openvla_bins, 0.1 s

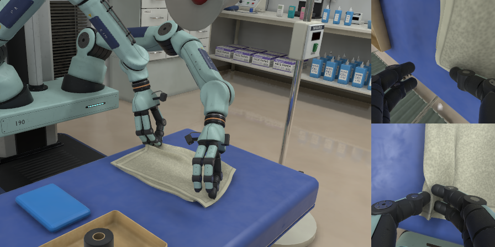R -102 57 1304, 24 95 19, -49 28 -82, 1, tips 0 -15 175, 15 6 178, -15 10 176. L 61 172 1014, -12 92 -38, 33 39 86, 58, tips 0 40 176, 15 -41 178, -15 -40 178. Camera 569, 7 -93 -36

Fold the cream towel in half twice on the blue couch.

128 128 128 128 128 128 0 128 128 128 128 128 128 128 128 128 129 119 125 128 128 128 106 128 128 128 128 128 128 128 128 128
